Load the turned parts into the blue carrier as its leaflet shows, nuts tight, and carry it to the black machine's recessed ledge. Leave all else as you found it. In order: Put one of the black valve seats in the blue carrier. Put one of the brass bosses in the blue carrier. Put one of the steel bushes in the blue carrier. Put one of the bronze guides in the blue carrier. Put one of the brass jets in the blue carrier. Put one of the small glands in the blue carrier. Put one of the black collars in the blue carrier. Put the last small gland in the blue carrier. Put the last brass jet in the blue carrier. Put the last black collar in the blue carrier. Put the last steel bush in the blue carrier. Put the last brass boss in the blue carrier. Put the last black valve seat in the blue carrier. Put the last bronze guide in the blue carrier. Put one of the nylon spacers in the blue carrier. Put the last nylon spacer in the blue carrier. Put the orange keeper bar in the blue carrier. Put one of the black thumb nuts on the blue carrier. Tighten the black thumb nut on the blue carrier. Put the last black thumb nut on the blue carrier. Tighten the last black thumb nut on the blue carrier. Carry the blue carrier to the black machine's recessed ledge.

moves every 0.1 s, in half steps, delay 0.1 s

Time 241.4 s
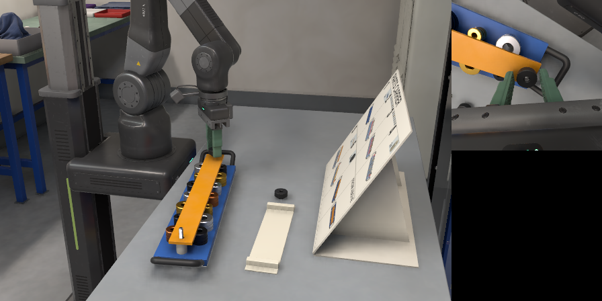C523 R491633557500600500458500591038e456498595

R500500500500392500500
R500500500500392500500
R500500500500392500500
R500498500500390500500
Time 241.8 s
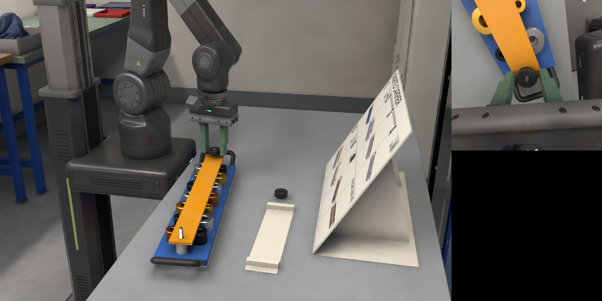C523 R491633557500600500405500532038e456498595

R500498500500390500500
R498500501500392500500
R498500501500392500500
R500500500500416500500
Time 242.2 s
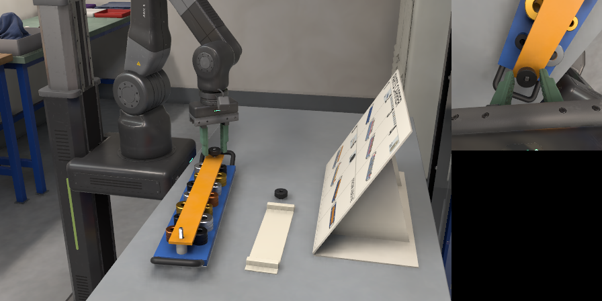C523 R491633557500600500412500453038e456498595

R501500502500458500500
hold
hold
hold
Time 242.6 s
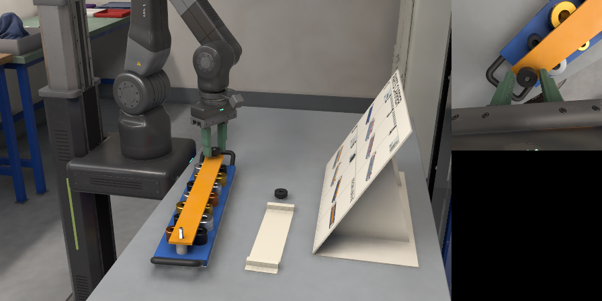C523 R491633557499600500429500430038e456498595

R500498500500500500462
hold
R500500500
hold
hold
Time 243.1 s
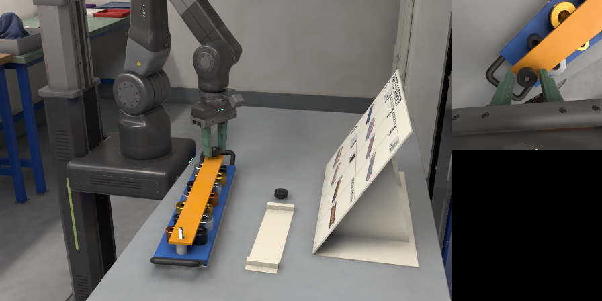C523 R491633557499600500429500430031e456498595

hold
R500500500500526500500
R500500500500568500500
R500500500500598500500
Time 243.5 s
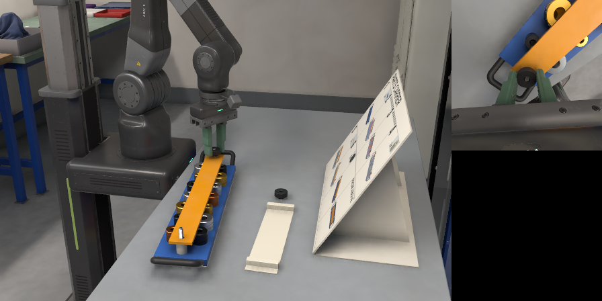C523 R491633557499600500419500441027e456498595

R500500500500608500500
R500500500500608500500
R500500500498608501500
R501500502498610501500
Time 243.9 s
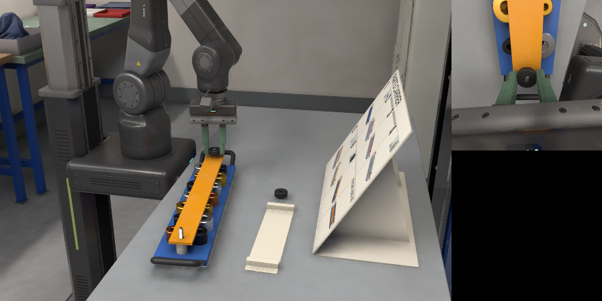C523 R491633557500600501400500506027e456498595

R501500502500610500500
R500500500500610500500
R500500500498608501500
R500500500498608501500
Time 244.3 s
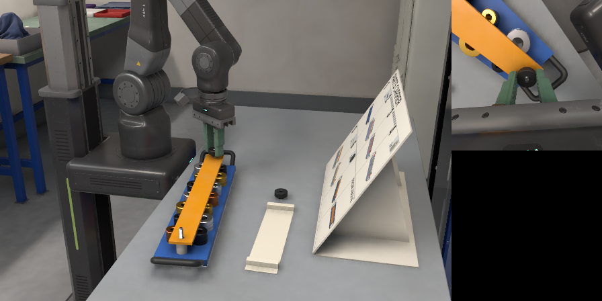C523 R491633557500600500444500583027e456498595

R500500500500610500500
R500500500500610500500
R500500500498608501500
R500500500500608500500
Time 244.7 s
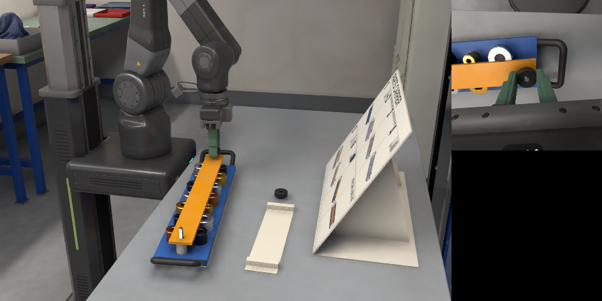C523 R491633557500600500522500598027e456498595

R500500500501610502500
R500500500499610503500
R500500500498610501500
R500500500500608500500
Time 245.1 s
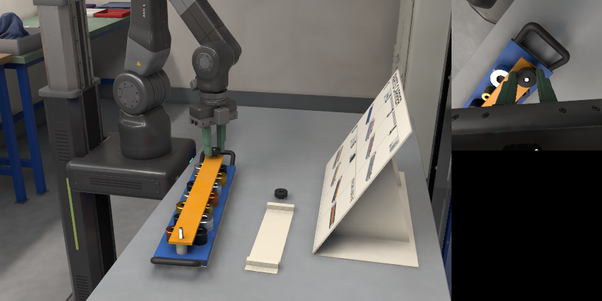C523 R491633557500600500586500551027e456498595

R500500500501608502500
R500500500499610503500
R500500500501610502500
R500500500501608502500
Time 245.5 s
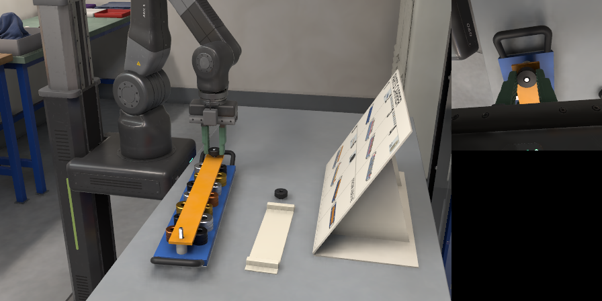C523 R491633557500600500596500472027e456498595

R500500500501608502500
R500500500501610502500
R500500500501610502500
R500500500501608502500
